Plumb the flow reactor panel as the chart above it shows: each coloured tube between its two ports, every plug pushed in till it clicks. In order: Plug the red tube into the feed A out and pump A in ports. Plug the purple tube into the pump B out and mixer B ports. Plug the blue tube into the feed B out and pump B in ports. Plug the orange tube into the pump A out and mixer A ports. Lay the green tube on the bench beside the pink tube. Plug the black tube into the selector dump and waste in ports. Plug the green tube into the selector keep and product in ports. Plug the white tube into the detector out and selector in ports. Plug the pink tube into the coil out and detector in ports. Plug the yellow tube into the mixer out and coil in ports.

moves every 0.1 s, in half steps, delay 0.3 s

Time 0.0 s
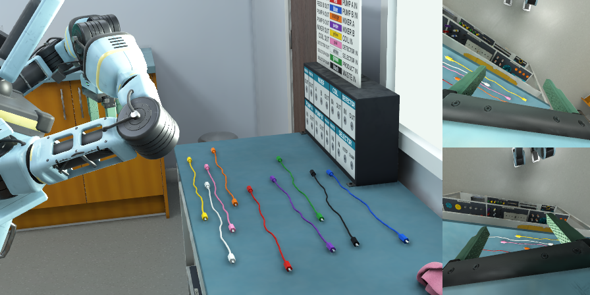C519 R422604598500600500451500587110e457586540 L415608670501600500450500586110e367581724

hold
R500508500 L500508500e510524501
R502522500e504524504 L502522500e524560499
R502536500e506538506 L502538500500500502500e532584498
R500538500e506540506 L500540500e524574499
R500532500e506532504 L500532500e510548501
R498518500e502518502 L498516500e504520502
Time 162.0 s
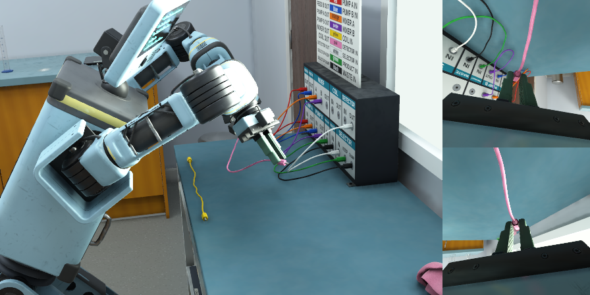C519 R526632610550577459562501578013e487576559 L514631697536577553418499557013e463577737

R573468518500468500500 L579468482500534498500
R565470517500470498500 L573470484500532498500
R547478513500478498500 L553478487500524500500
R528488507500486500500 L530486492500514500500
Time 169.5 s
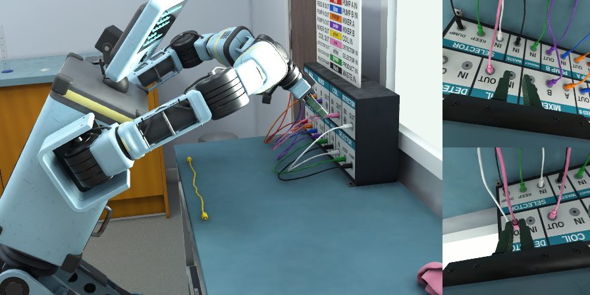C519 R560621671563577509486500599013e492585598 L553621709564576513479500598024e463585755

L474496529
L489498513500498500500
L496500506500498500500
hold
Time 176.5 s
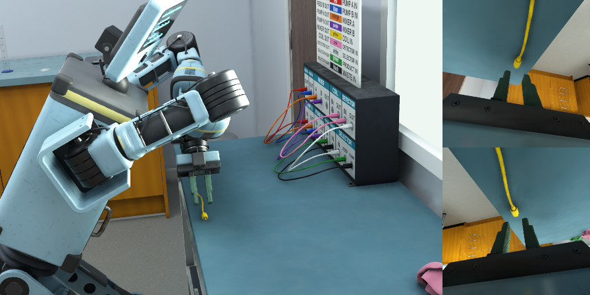C519 R475662618508577436599500512024e493586589 L460663727491577563401500486024e460588762

hold
hold
R500500500500500500476 L500500500500500500476
hold
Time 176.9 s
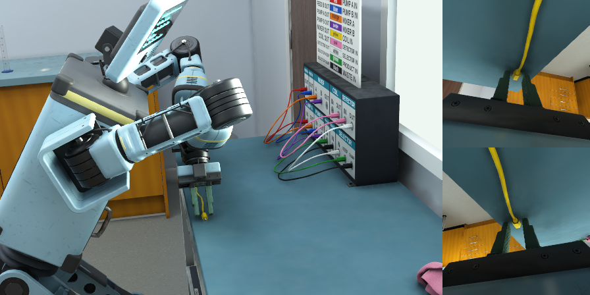C519 R475669617508577436599500512024e494590589 L460669728491577563401500486024e462591761

hold
hold
hold
hold
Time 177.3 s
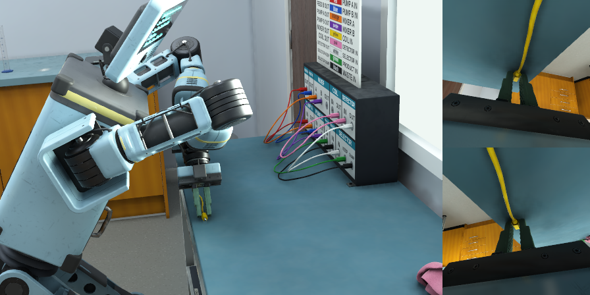C519 R475669617508577436599500512013e494590589 L460669728492577563401500486013e462592761

R500490502 L504490500
R500474504500498500500 L512474499500502500500
R500450508500492500500e486466497 L528450495500508500500
R503430512498482500500e480450499 L543428490500516500500
R511422519498474500500e478450497 L547420484500526500500
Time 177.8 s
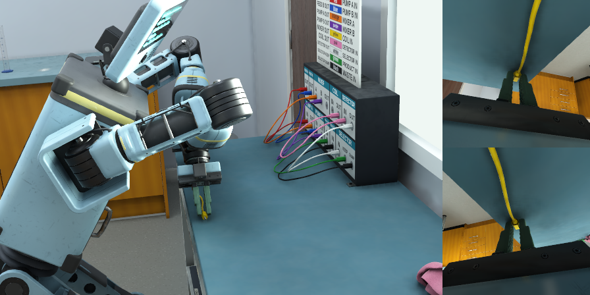C519 R476667617508577437599500512013e494589589 L461667728492577563401500487013e462591761

R523424519500468500500e476456491 L545422478500532500500
R547436515500466500500 L540436472500534500500
R572448510498466500500 L538450470500534500500
R588460507498466500500 L556460469500534500500
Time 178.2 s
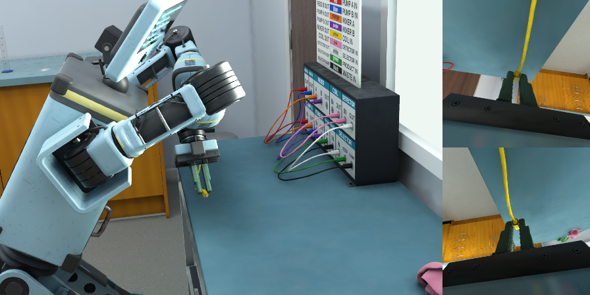C519 R477652620518577438596500528013e490580589 L470652725501577564400500502013e458583761

R596464505500464498500 L578464470500534500500e505488482
R596464505500464498500 L590466473500534500500e505490482
R594464507500464498500 L596466473500536498500e507494484
R594464507500464498500 L598466473500536498500e509498484
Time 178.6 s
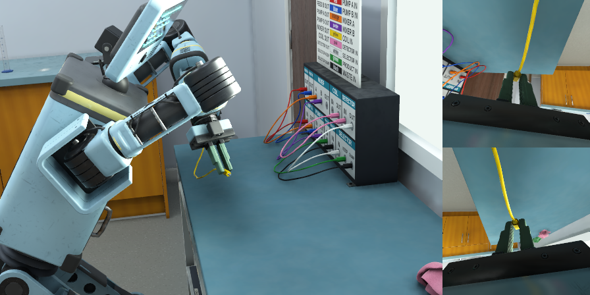C519 R493641623533577445585501552013e488576582 L481641719518577561404500528013e457577758

R596466507498466500500 L598466473500534500500e511500485
R596466507498466500500 L598466471500534500500e511502485
R596466507500464498500 L598466471498536498500e511502483
R594466507502464498500 L598466471498536498500e511502483
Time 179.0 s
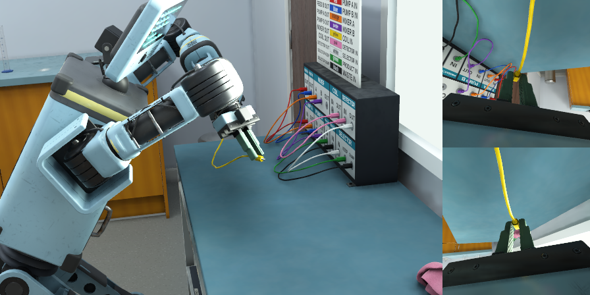C519 R514633624546577456568500573013e486577574 L502633713533577555415500552013e458575754

R594464509500464500500 L598466469500536498500
R588468509500466500500 L592470471500534498500
R580472508500468498500 L583472474498530498500
R560480505500476498500 L561478481498522500500
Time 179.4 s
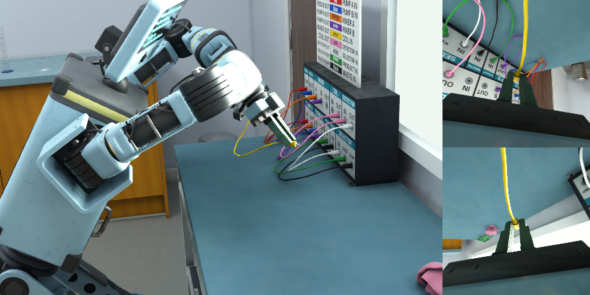C519 R535625625556577470547501588013e486578569 L524625706546577544431500573013e461576750

R536488504500486500500 L539486488500514500500
R518494503502492500500 L518494495500508498500
hold
hold
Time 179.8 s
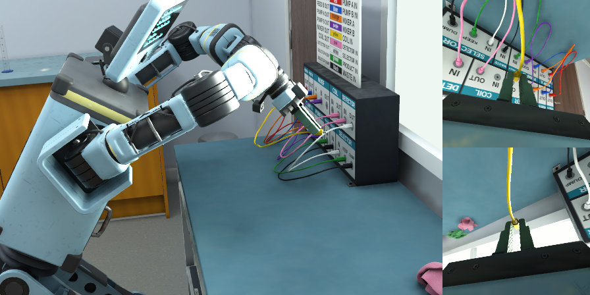C519 R550620626561577482528501596013e486580567 L539619701554577534447500585013e464577745

hold
L500502500
B500504500
B500510500
B500517500
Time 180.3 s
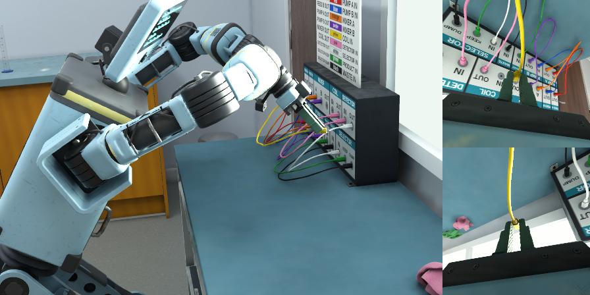C519 R551619627562577484525500597013e486581566 L541618701555576533449500586013e465578745

B500523500
B500528500
B500531500
B500533500
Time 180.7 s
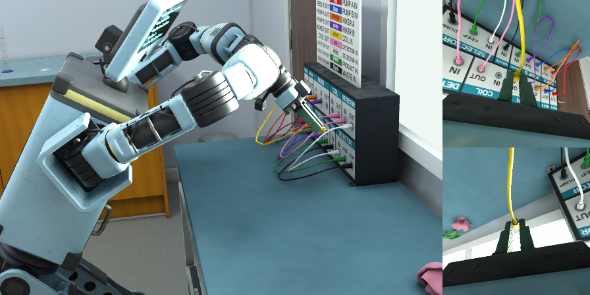C519 R551619630562577484525500597013e486581570 L540619704555576533449500586013e464578749

B500533500
B500530500
B500526500
B500521500
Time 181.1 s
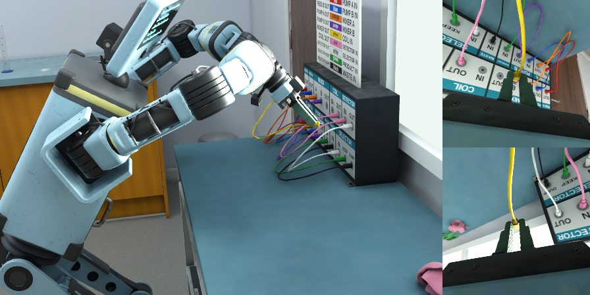C519 R549619644562577484525500597013e484581584 L538619718555577533449500586013e462578762

B500515500
B500508500
hold
hold
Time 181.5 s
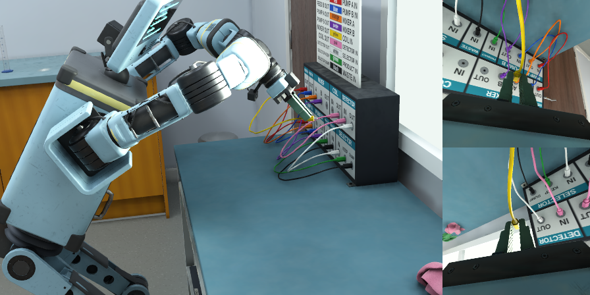C519 R547619656562577484525500597013e482581596 L537619730555577533449501586013e461578774

hold
hold
hold
R502500506500496500500 L508502496500504500500
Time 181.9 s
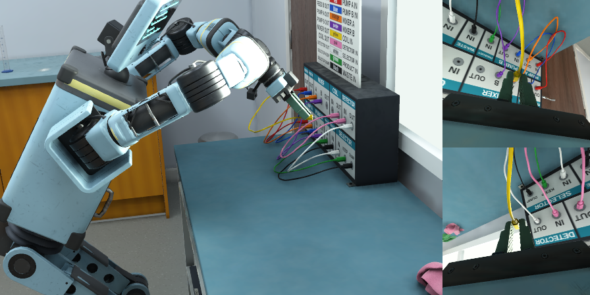C519 R547619658562577484525500597013e482581597 L536619732555577533449500586013e461578776

R503502512500490500500 L519502489500510500500
R505504522500482500500 L535504480500518500500
R504506530500476500500 L550506473500526500500
R506506536500470500500 L558508469500530500500
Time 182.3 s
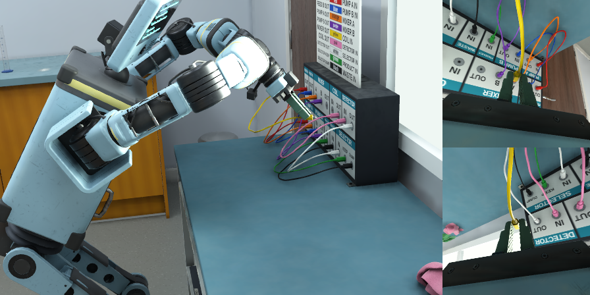C519 R547619658562577485524500597013e482581597 L537619732556577532450500586013e461578776

R508506538500468500500 L558508467500530500500
R506506534500472498500 L550514473500530498500
R504506530500476498500 L537518478498526498500
R503504522502482500500 L523518487498518500500
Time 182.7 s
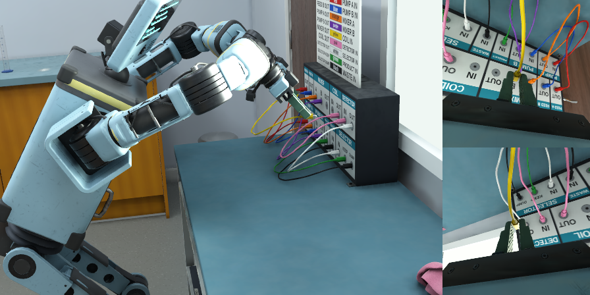C519 R548620665564577495507500600013e483582598 L547620726560577522466500594013e464582773

R503502514502488500500 L508516492500512500500
R502500506 L502510496
hold
hold
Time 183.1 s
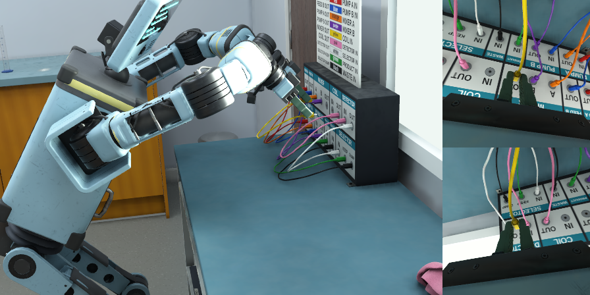C519 R549621671564577507488500599013e484585597 L555623722563577510483500599013e467587771

hold
L514510503
L530520506500500498500
L536520506
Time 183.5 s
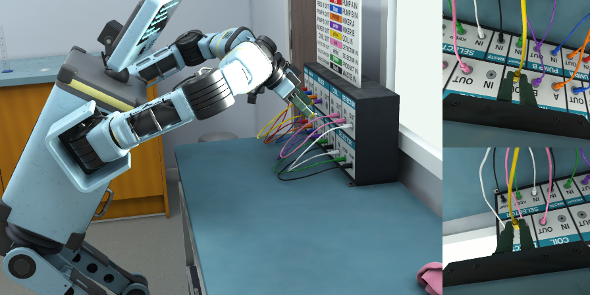C519 R550621672564576509486500599013e484585597 L556625721564577509486500599013e467587771

L534510506
L526504503
L520500503
L516498503
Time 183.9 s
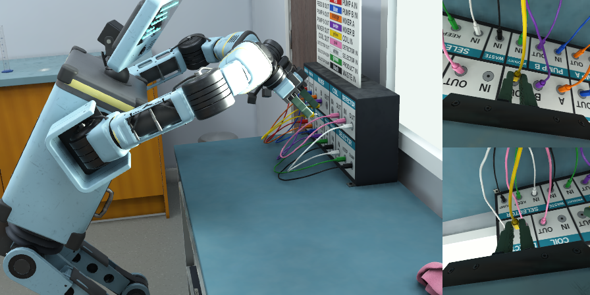C519 R550621672564576509486500599013e484585597 L562628722564576509486500599013e469590769

L516498503
L520498505
L524500505
L520500505
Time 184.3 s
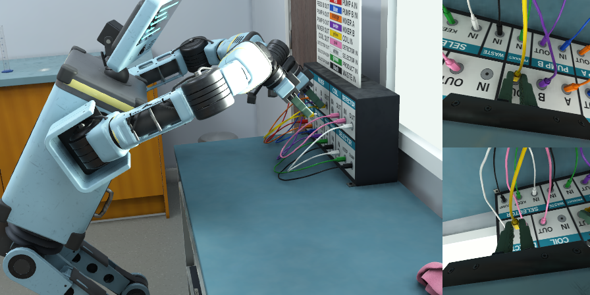C519 R549621672564576509486500599013e484585597 L566628723564577509486500599013e471592766

hold
hold
L506500502
L498500502
L496500500
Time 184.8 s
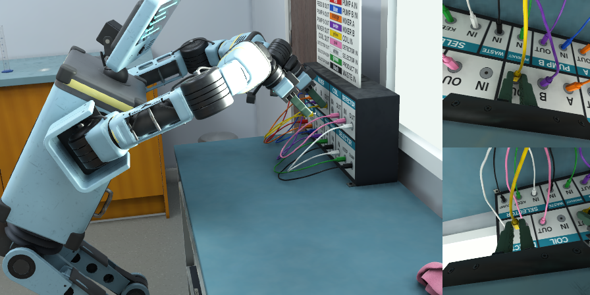C519 R549621672564576509486500599013e484585597 L567628723563577509486500599013e471593764

hold
hold
L498500500500500500515
L498500500500500500511
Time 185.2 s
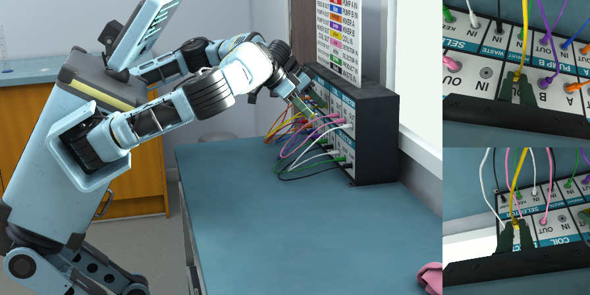C519 R550621672564576509486500599013e484585597 L567628723564576509486500599013e471592765

hold
hold
hold
hold
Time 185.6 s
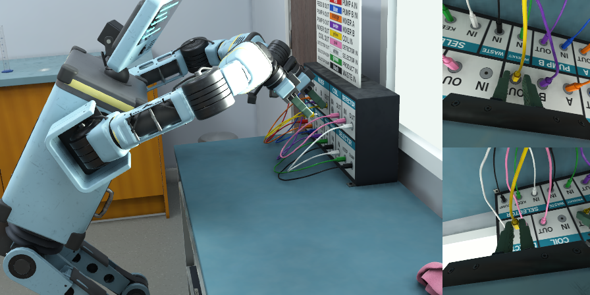C519 R550621672564576509486500599013e484585597 L567628723565576509486500599024e471592766

hold
hold
L500498498
hold
L500500498
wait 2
R500500502 L498498500
R503500514 L494492500
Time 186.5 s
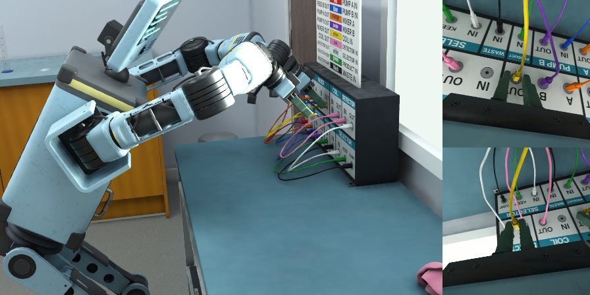C519 R550621672564576509486500599013e484585597 L567628723565576509486500599024e471592765

R506500532 L486484501
R513500559 L469476514500498500500
R520500581 L452472532500494502500
R521502595498500500500 L441478555500492502500
R521502595 L434484571500490502500e456476578
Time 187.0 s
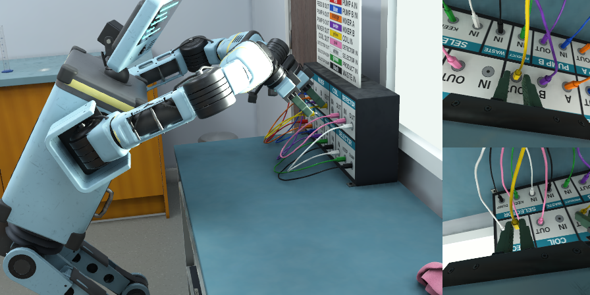C519 R550621675564576509486500599013e485585601 L565627723565576509486500599024e470591766

R519504587500500500500 L430488578500490502500e450478579
R516508573 L430488576500490502500
R510516547 L434490573500490502500
R503522520 L440490567500490502500
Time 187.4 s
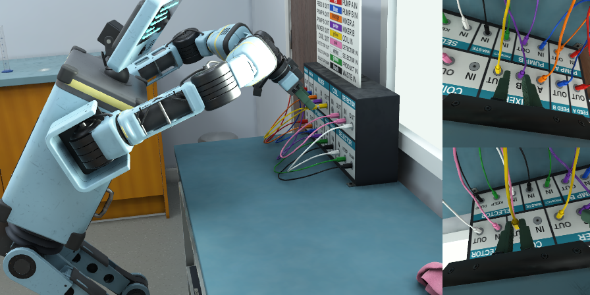C519 R555621695564577508486501599013e488586621 L553622734564576513480500598024e463586780

R502514504 L457494548500492502500
L472496531
L487500513
hold
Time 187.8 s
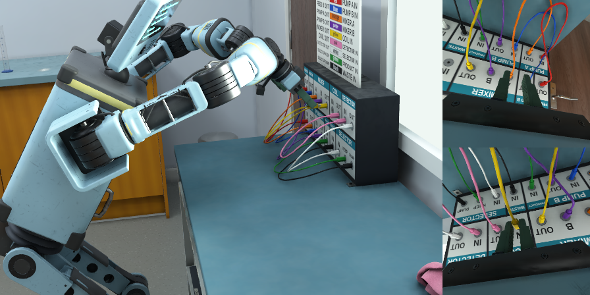C519 R558624706564577508486500599013e489589633 L538619749562576517474500596024e451584796

L500500500
hold
hold
hold
R500500498
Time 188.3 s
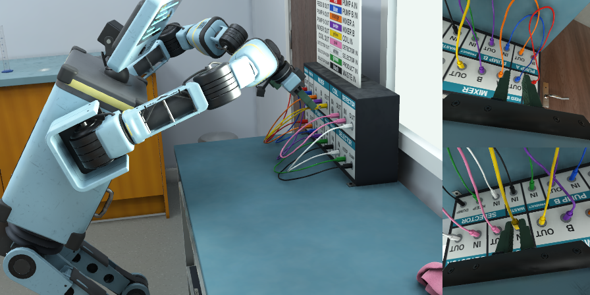C519 R558625706564577509486500599013e489589633 L534619753562577518472500596024e448584799

hold
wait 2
R516512503
R532522504500498502500
R536520506
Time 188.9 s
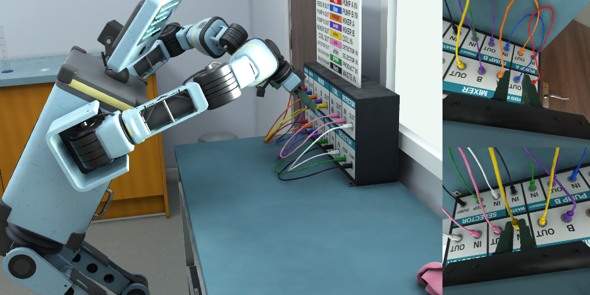C519 R558625706564577509486500599013e489589633 L534619753561577518472500596024e448584799

R532510506
R526504503
R520500503
R516500503
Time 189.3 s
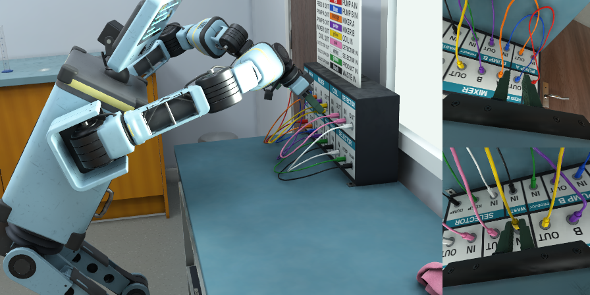C519 R564628707563577509485500599013e489593636 L535619753561577518472500596024e448584799

R518502501
R520502501
R524502501
R520502501
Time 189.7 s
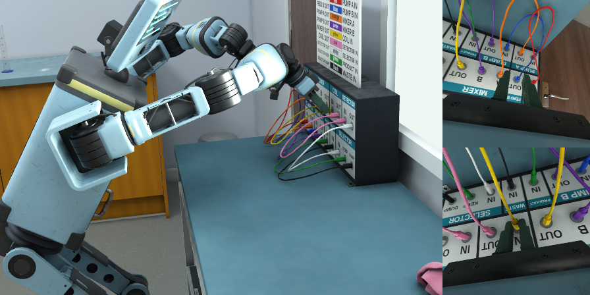C519 R568628707563577509485500599013e489595640 L534618753562577518472500596024e448584799

hold
hold
hold
R508502500
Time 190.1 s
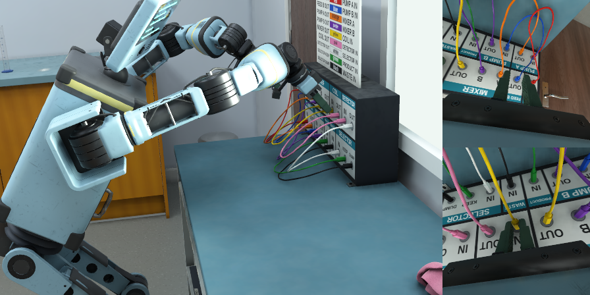C519 R569628707562578509485500599013e489596643 L534618753562577518472500596024e448584799

R500502498
R498502498
hold
hold
R498502500500500500514
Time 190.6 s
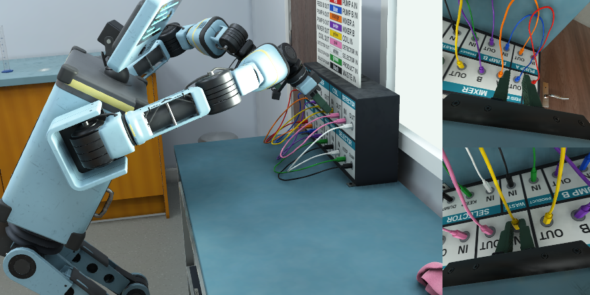C519 R569628707563577509485500599013e489595642 L535619754561577518472500596024e448584799

R498502500500500500511
hold
hold
hold
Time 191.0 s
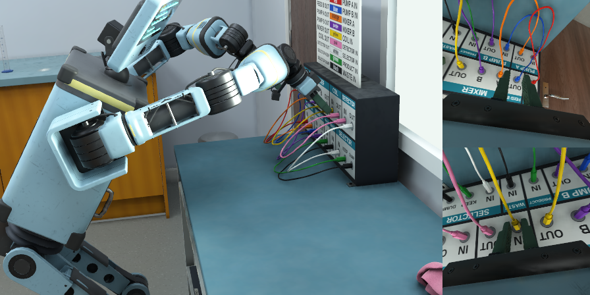C519 R569629707563577510485500599026e489595641 L534619754561577518472500596024e448584799

hold
R494490500 L496500500500498500500
R484482495 L490502497
R467476480500502500500 L480502497500498500500
R452476461500506500500 L472502495500498500500
R441482441500508500500e496460420 L462502492500498500500
